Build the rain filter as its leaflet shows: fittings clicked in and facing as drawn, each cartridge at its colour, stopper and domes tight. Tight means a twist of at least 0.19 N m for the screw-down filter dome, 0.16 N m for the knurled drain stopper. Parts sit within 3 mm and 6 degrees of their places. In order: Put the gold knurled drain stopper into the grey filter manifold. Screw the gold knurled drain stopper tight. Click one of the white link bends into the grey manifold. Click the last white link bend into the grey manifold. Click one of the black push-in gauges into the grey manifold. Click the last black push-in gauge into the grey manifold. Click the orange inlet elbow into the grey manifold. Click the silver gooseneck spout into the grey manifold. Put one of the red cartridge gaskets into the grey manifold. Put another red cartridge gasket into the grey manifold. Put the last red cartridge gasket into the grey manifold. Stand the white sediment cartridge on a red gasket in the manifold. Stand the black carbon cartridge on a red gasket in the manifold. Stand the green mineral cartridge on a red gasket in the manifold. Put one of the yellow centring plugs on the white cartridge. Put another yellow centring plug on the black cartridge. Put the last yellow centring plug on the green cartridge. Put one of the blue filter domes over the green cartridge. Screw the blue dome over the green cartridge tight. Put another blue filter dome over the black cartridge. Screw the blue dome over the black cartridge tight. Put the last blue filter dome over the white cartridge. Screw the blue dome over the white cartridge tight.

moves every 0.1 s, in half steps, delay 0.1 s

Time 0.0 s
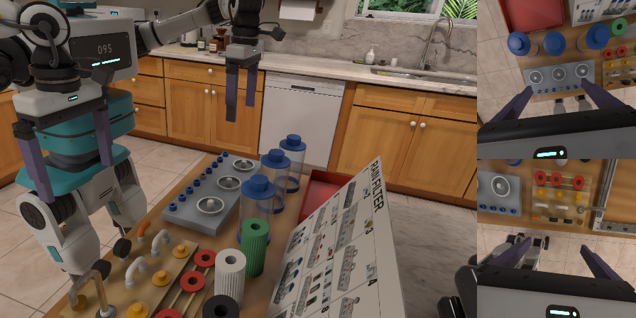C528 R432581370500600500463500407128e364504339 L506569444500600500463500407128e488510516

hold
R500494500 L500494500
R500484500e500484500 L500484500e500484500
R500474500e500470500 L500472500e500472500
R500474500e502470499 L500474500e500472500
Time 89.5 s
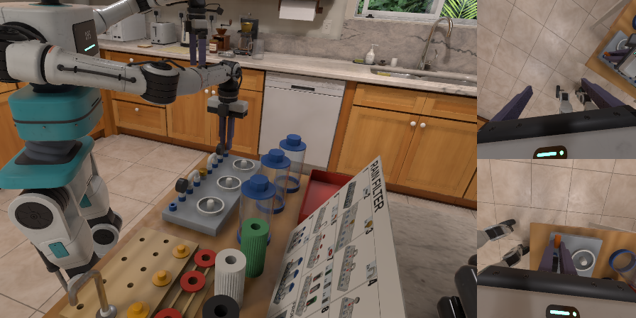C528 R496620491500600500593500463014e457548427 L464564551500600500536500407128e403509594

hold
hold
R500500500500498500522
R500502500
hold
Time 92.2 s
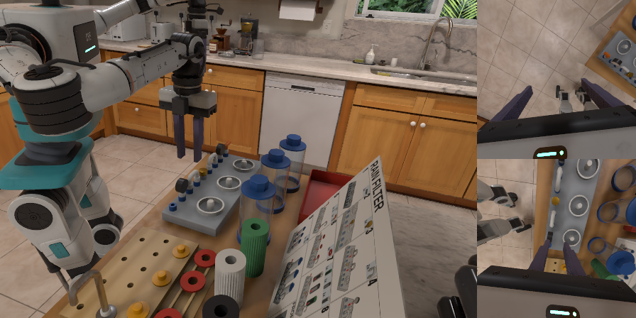C528 R474594418500600501594500465036e436538357 L464564551500600500536500407128e404509593

R469498397
R469500397
R469500397
R469500397
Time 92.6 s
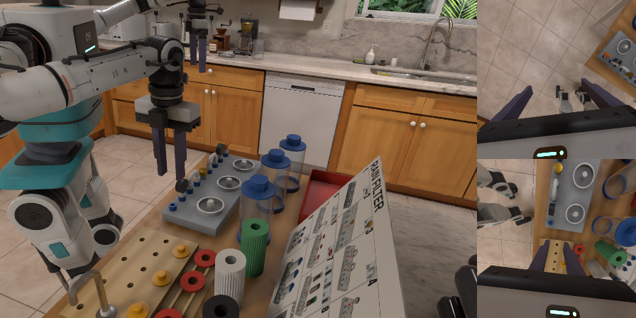C528 R467594396500600501594500465036e417537343 L464564551500600500536500407128e403509594

R468502396
R468502396
R469502397498498501500
R469502397
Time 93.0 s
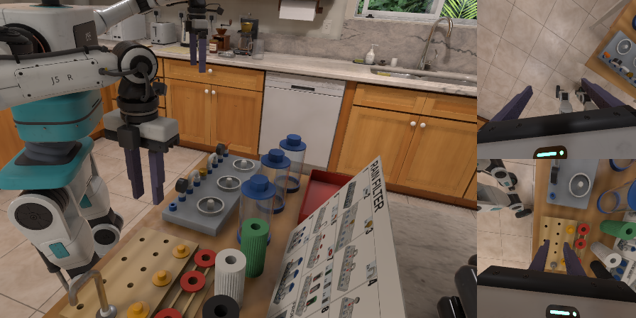C528 R460594373500600501594500465036e397534337 L464564551500600500536500407128e403509594

R469502397
R469502397
R469504400
R473506407
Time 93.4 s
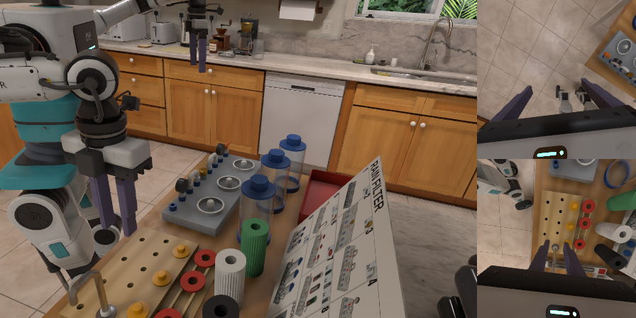C528 R453595351499600501594501466036e381530335 L464564551500600500536500407128e403509594

R479508430
R486510456500498500500
R494506478
hold
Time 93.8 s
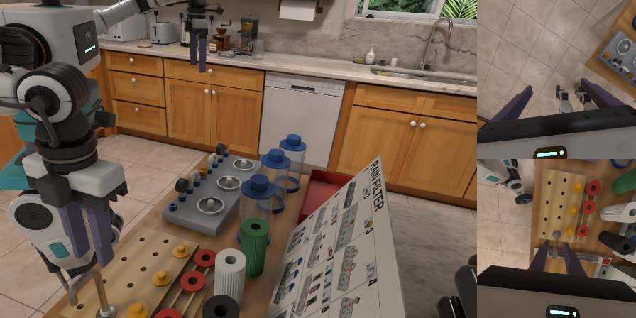C528 R449596337499600501594501467036e374528336 L464564551500600500536500407128e403509594

hold
hold
R500522503
R501544502
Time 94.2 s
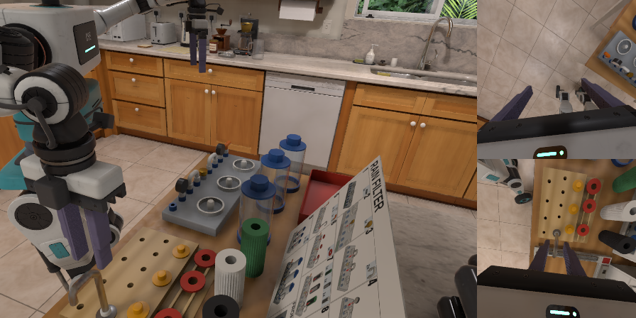C528 R449597337500600501594501467036e374528336 L464564551500600500536500407128e404509593

R501554502e506510498
R500556500e502508499
R503556500499500498500
R500556500
